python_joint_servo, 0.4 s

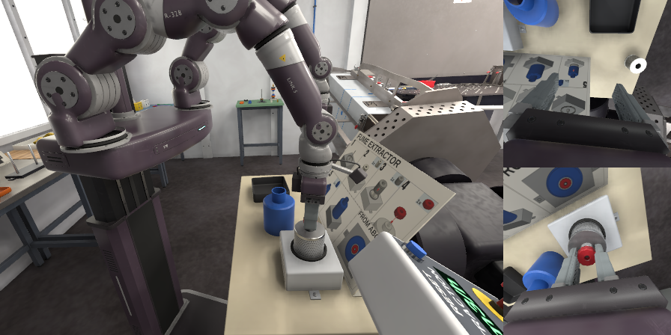R joints -17 51 17 81 0 30 -167, 491 -54 1000, -1 0 -100, 7 -100 0, 29. L joints 11 32 20 94 0 34 0, 466 269 1095, 0 0 -100, -20 98 0, 94. Torso joints 894. Base. Camera 523 -534 1348, -31 86 -41, 95 32 -4
right.servo_j([-0.303, 0.899, 0.296, 1.422, 0.002, 0.528, -2.914])
right.gripper.move(0.029)
left.servo_j([0.197, 0.553, 0.349, 1.641, 0.004, 0.599, -0.004])
left.gripper.move(0.094)
torso.move(0.894)
base.move(0.000, 0.000, 0.000)

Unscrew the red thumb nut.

right.servo_j([-0.303, 0.894, 0.299, 1.429, 0.003, 0.524, -2.911])
right.gripper.move(0.042)
left.servo_j([0.198, 0.552, 0.349, 1.642, 0.005, 0.599, -0.005])
